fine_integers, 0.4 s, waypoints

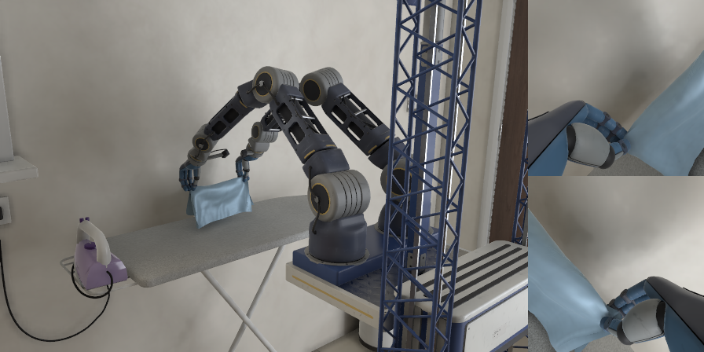R 846 -42 1017, 1 0 -100, 100 3 1, 0, tips 13 34 103, 18 46 105, 3 45 104, -10 41 103. L 840 176 1025, 1 0 -100, -100 -8 -1, 0, tips 13 -36 102, 17 -48 104, 3 -46 104, -10 -44 102. Camera -619 1012 1498, 76 -60 -25, -62 -79 0
84624,-4243,101712,21821,22484,178,0,1257,3420,10318,1792,4585,10539,334,4524,10445,-1028,4062,10256,83989,17622,102475,-23039,21263,-174,0,1255,-3627,10224,1715,-4774,10443,331,-4565,10442,-1025,-4381,10212

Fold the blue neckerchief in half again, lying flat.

82812,-4355,100959,20928,21555,2032,0,1366,4230,10029,1764,3958,10305,365,4421,10417,-1028,4055,10256,82014,17826,101543,-22148,20389,-1964,0,1329,-4102,10040,1745,-4454,10348,339,-4551,10391,-1026,-4374,10213
